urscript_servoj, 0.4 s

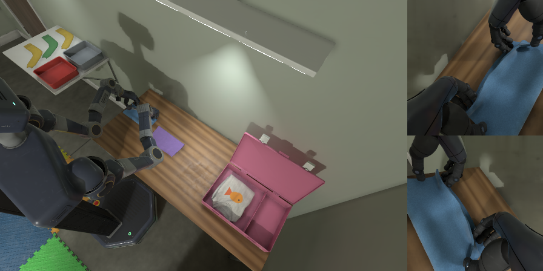R joints -3 49 -62 54 34 -58 26, 551 82 28, -17 0 -98, 88 45 -16, 34, tips 15 22 124, 21 71 125, 4 71 125, -12 71 121, -28 73 109. L joints -9 35 39 67 4 -81 -54, 556 252 28, -17 0 -99, -88 45 15, 33, tips 15 -22 124, 21 -71 126, 4 -71 125, -12 -71 121, -28 -74 109. Torso joints 603. Base. Camera 118 -602 1161, 43 25 -87, 59 -81 6
servoj([-0.0488, 0.8621, -1.0752, 0.9488, 0.5965, -1.0048, 0.4491]) # right
rq_move(165) # right
set_thumb([0.015, 0.022, 0.124]) # right
set_index([0.021, 0.071, 0.125]) # right
set_middle([0.004, 0.071, 0.125]) # right
set_ring([-0.012, 0.071, 0.121]) # right
set_little([-0.028, 0.073, 0.109]) # right
servoj([-0.1498, 0.6038, 0.6850, 1.1663, 0.0720, -1.4135, -0.9375]) # left
rq_move(166) # left
set_thumb([0.015, -0.022, 0.124]) # left
set_index([0.021, -0.071, 0.126]) # left
set_middle([0.004, -0.071, 0.125]) # left
set_ring([-0.012, -0.071, 0.121]) # left
set_little([-0.028, -0.074, 0.109]) # left
set_torso([0.603])
set_base([0.000, 0.000, 0.0000])

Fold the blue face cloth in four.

servoj([-0.0464, 0.8649, -1.0736, 0.9468, 0.5900, -0.9920, 0.4466]) # right
set_middle([0.004, 0.072, 0.125]) # right
set_ring([-0.012, 0.070, 0.122]) # right
servoj([-0.1411, 0.6173, 0.6829, 1.1517, 0.0725, -1.4060, -0.9430]) # left
rq_move(167) # left
set_ring([-0.013, -0.070, 0.122]) # left
set_little([-0.028, -0.073, 0.109]) # left
set_base([0.000, 0.000, -0.0001])
